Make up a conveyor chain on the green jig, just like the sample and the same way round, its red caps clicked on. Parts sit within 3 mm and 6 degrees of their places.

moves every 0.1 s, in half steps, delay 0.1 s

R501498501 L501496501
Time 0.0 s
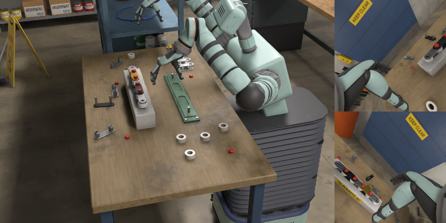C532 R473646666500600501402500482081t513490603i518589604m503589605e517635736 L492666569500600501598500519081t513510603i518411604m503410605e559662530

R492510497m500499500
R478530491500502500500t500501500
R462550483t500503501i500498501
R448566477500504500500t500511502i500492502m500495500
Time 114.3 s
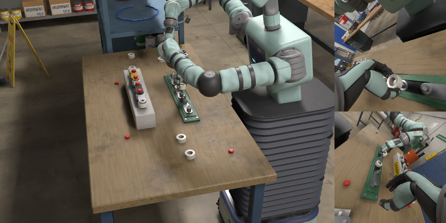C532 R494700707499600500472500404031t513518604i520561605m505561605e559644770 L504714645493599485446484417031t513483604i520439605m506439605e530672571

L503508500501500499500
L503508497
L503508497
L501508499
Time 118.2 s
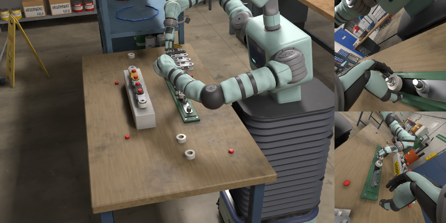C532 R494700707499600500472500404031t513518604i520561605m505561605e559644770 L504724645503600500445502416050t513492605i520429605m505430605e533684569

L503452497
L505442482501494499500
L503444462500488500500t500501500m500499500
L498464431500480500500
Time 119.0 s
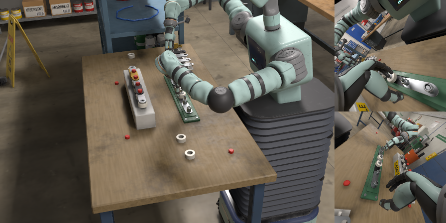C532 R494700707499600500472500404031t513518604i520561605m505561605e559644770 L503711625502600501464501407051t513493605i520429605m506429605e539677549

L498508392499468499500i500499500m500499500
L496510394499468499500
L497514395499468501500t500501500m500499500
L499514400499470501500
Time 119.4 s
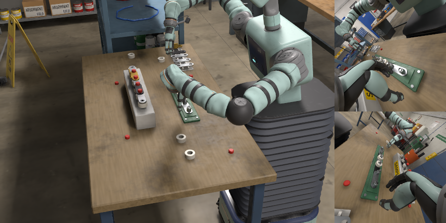C532 R494700707499600500472500404031t513518604i520561605m505561605e559644770 L503713601502600501488501401053t513493605i520428605m506428605e553678532

L499514405497472500500i500499500
L498514416499474499500
L498514431500478500500e538494476
L497516445499484501500
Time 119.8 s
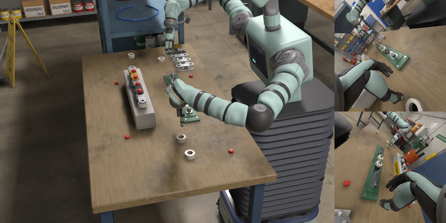C532 R494699707499600500472500404031t513518604i520561605m505561605e559644770 L502717580501600501510501400054t513494605i520427605m506428605e566678522

L497516456499488501500
L499514470500492500500
L500512483500496500500
L502506493
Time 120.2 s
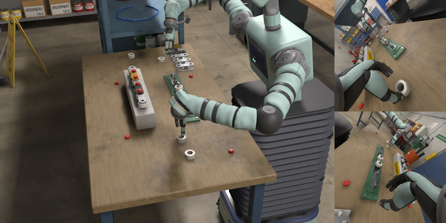C532 R494700707499600500472500404031t513518604i520561605m505561605e559644770 L502721570501600501519501402054t513494605i520427605m506428605e571677519

hold
hold
hold
hold
L503504500t500497500i500504500m500503500
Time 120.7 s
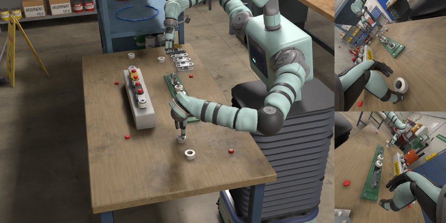C532 R494700707499600500472500404031t513518604i520561605m505561605e559644770 L502722569501600501520501402054t513494605i520427605m506428605e572678519

L503512500500498500500t500496500i500502500m500502500
L501520499t500499500
L501526499t500497500i500501500m500502500
L503524500t500491499i499505499m500505499
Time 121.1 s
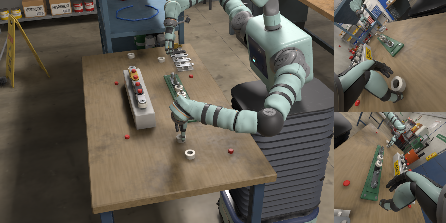C532 R494700707499600500472500404031t513518604i520561605m505561605e559644770 L502726569501600501521501402050t513491605i520430605m506429605e572679519

L503516500t500497500i500501500m500501500
Lt500502500
hold
Lt500498500i500503500m500503500
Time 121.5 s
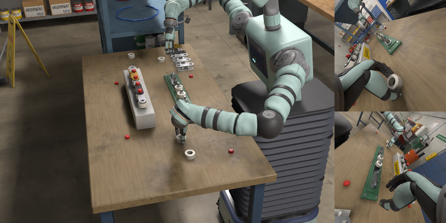C532 R494700707499600500472500404031t513518604i520561605m505561605e559644770 L502729569501600501521501402045t513489605i520431605m506431605e572682519

Lt500495500i500505500m500505500
Li500505500
Lt500496500i500505500m500505500
Lt500496500i500505500m500504500
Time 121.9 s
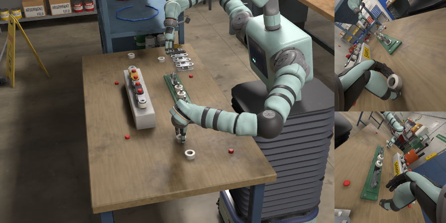C532 R494700707499600501472500404031t513518604i520561605m505561605e559644770 L502729569501600501521501402037t513485605i520436605m506436605e572682519

Lt500496500i500506500m500505500
Lt500501500i500501500m500502500
Lt500494499i499503499
Lt501487498i499505499m500504499
Lt501482496i499508498m500506498
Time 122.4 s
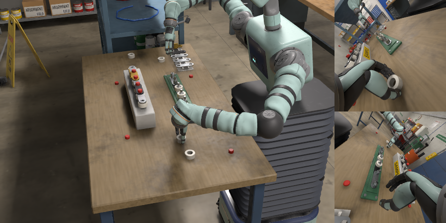C532 R494700707499600500472500404031t513518604i520561605m505561605e559644770 L502729569501600501521501402034t513485605i520439606m506439605e572682519

hold
L503494503500502500500t502483496i499510498m499508498
L504480516497506500500
L506464533497512500500
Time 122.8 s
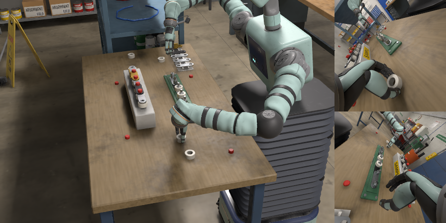C532 R494700707499600501472500404031t513518604i520561605m505561605e559644770 L502729570501600501520500402031t513482604i520439605m505439605e572682519

L508456558494522500500
L510458581493532498500
L513462592492536500500
L511464594493534501500
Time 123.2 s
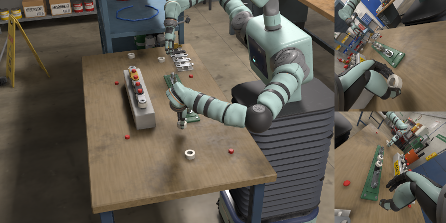C532 R494699707499600501472500404031t513518604i520561605m505561605e559644770 L503720584501600496501496400031t513482604i520439605m505440605e564678523

L511466594493534501500
L511470591493534501500
L512474585494534503500
L512476582496532501500
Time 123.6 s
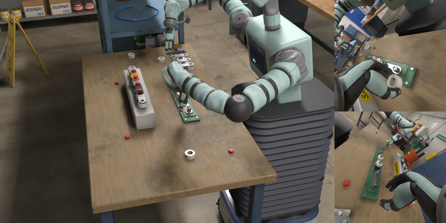C532 R494700707499600501472500404031t513518604i520561605m505561605e559644770 L504714604498599489475489404031t513482604i520439605m505440605e550675534

L512480574496528501500
L512486563497524503500
L511490556497520503500
L510494548497518503500
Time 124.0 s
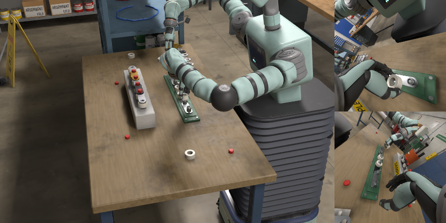C532 R494700707499600500472500404031t513518604i520561605m505561605e559644770 L506711620495599486456486411031t513482604i520439605m505440605e540673547

L507498537497514503500
L505500528499510501500
L505502517499508501500
L505504509t500483496
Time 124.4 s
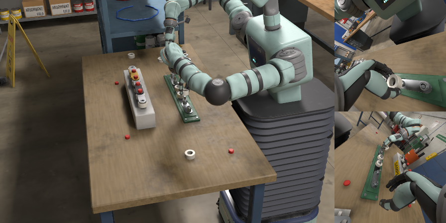C532 R494700707499600500472500404031t513518604i520561605m505561605e559644770 L507711628493599485447483417031t513482604i520439605m505440605e535672556

L503502503501502501500
hold
hold
hold
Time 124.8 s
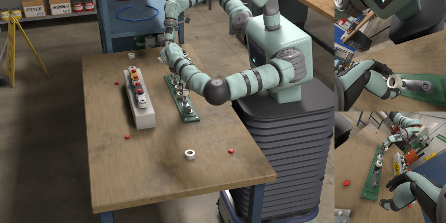C532 R494700707499600500472500404031t513518604i520561605m505561605e559644770 L507712629492599485446483418031t512482604i520439605m505439605e535672557

L504500499
L504504499503500500500
L504508499
L503510497503500500500
L503508497
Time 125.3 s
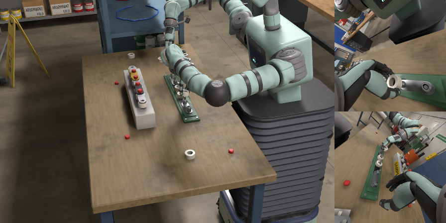C532 R494700707499600500472500404031t513518604i520561605m505561605e559644770 L507713629492599486446484417031t512482604i520439605m505439605e535674556

L504508499501500501500
L504508499t503483496m501508497
L504508499
L503508500
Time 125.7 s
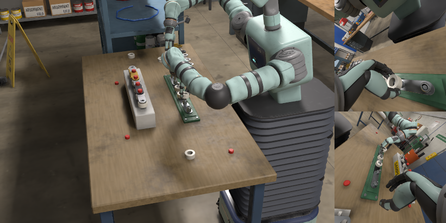C532 R494700707499600500472500404031t513518604i520561605m505561605e559644770 L507716629491599487446484417031t512482604i520439605m505439605e536676556

L503508500
L503508500
L503506500
L503504500
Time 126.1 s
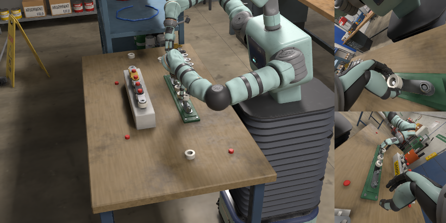C532 R494700707499600500472500404031t513518604i520561605m505561605e559644770 L508718630491599487446484417031t513483605i520439605m506440605e536678556

L503502500
L503502497
L500500494
L499500493504500499500
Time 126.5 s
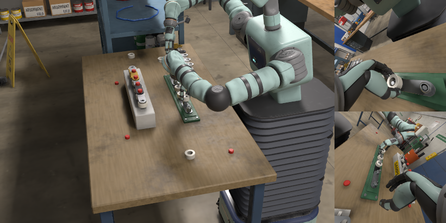C532 R494700707499600500472500404031t513518604i520561605m505561605e559644770 L508719630491599487446484417031t513483605i520439605m506440605e536678556

L499502493509500495500
L499502496513500490500
L499502496517500489500
L502504496516500491500
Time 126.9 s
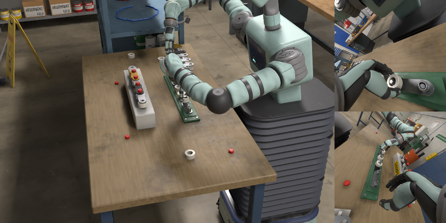C532 R494700707499600500472500404031t513518604i520561605m505561605e559644770 L507720629495600493445492417031t513483605i520439605m506440605e537681555

L503508497510500493500
L503508497506500497500
L501506499
L501506499
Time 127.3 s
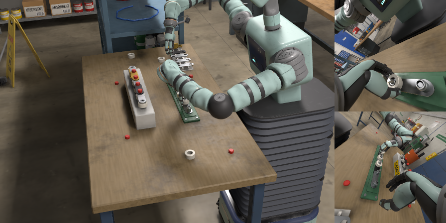C532 R494700707499600500472500404031t513518604i520561605m505561605e559644770 L507722629500600502445502416031t513483605i520439605m506440605e538685554

L503504497
L503500497500500500500
hold
hold
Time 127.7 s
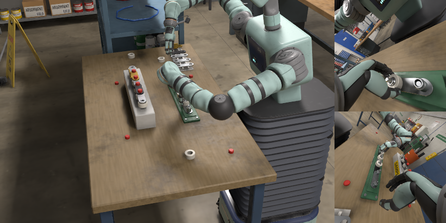C532 R494700707499600500472500404031t513518604i520561605m505561605e559644770 L507724629500600502445502416031t513483605i520439605m506440605e539686554

Lt501489498i499506499m500505499
Lt500497500i500501500m500501500
Lt500501500i500499500m500499500
Lt500501500i500499500m500499500
Lt500502500i500498500m500498500
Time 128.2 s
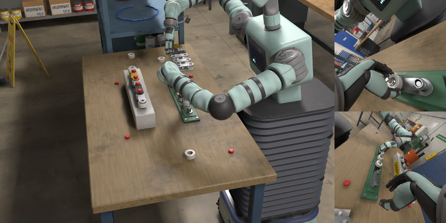C532 R494700707499600500472500404031t513518604i520561605m505561605e559644770 L507724629500600502445502416033t513484605i521438606m506439605e539686554

Lt500502500i500497500m500498500
Lt500507500i500494500m500493500
Lt500507500i500493500m500493500
Lm500494500
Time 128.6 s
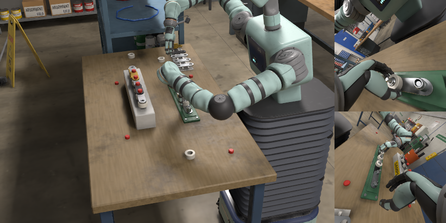C532 R494700707499600500472500404031t513518604i520561605m505561605e559644770 L507724629500600502445502416040t513487605i521435606m506435605e539686554

hold
Li499499500
hold
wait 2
R498500507500492500500t500499500i500501500m500501500 L501494499
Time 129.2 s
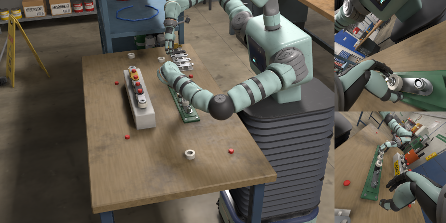C532 R494700707499600500472500404031t513518604i520561605m505561605e559644770 L507724629500600502445502416050t513492605i520429606m506430605e539686554

R494504520500482500500t500498500i500502500m500502500 L503486500
R492510529500472500500 L503468500
R490514537500466500500t500497500i500502500m500502500 L503450497
R492516538500464500500 L503444480500490500500
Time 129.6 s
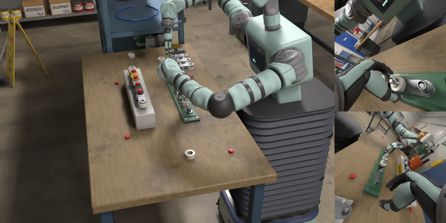C532 R492702713499600500488500401035t513516604i520563605m505563605e557645770 L507719629500600502445502416050t513492605i520429606m506430605e538684554

R492516538500466500500t500497500i500502500m500502500 L504448461501480499500
R492514538503466500500i500502500m500502500 L504464444501472499500
R492514538503464500500t500498500i500502500m500502500 L506480431500466500500
R489514541501464501500t500498500i500502500m500502500 L506490428499464499500
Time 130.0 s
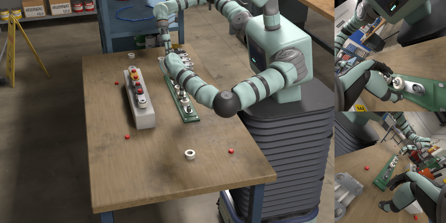C532 R490706722499600500514500401040t513513604i520565605m505565605e552650769 L508710620500600502460502408051t513492605i520429606m506430605e542678545

R490516542503464500500t500498500i500503500m500502500 L503492431499462499500i500499500m500499500
R490516542503464500500t500498500m500502500 L501492431499462499500
R487516542503464500500t500498500i500502500m500502500 L502492429500462500500t500501500
R488516539503464500500t500498500i500502500m500502500 L502494429500462500500
